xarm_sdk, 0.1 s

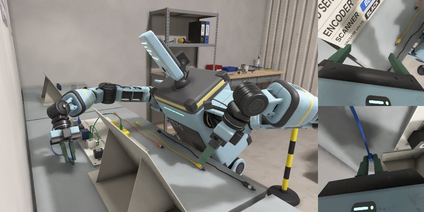R 659 -22 912, -5 55 -83, -99 -13 -3, 16. L 313 393 1035, 19 -43 -88, -90 -43 1, 110. Base. Camera 773 845 1354, -50 -82 -27, -86 52 1
right.set_servo_cartesian([659.4, -22.3, 912.2, -178.1, 33.4, -81.6])
right.set_gripper_position(122)
left.set_servo_cartesian([313.4, 392.9, 1034.6, 179.4, -27.9, -64.2])
left.set_gripper_position(850)
base.move(0.0, 0.0, 0.0)

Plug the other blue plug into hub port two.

right.set_servo_cartesian([650.5, -28.8, 969.4, -169.6, 31.0, -69.6])
right.set_gripper_position(0)
left.set_servo_cartesian([313.1, 392.9, 1034.8, 179.5, -27.9, -64.2])
base.move(0.0, -0.1, 0.0)
